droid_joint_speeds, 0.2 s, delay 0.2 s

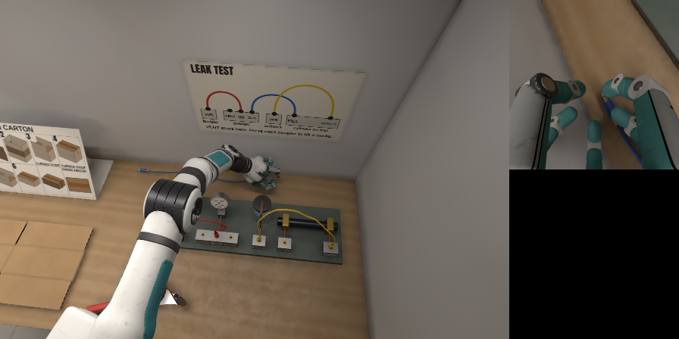R joints -8 77 59 -62 42 -49, 811 -41 60, 37 -54 -76, -13 78 -62, 42, tips 0 -29 147, 28 -9 147, 17 23 147, -17 23 146, -28 -9 147. Torso joints 788. Base. Camera 235 -199 1069, 49 19 -85, 37 -93 0

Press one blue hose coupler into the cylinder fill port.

[0.00, 0.10, -0.11, 0.01, 0.01, 0.02, 0.74, 0.000, 0.000, 0.000, 0.000, 0.000, 0.000, 0.000, 0.000, 0.000, 0.000, 0.000, 0.000, 0.000, 0.000, 0.000, 0.000, 0.000, 0.000, 0.00]
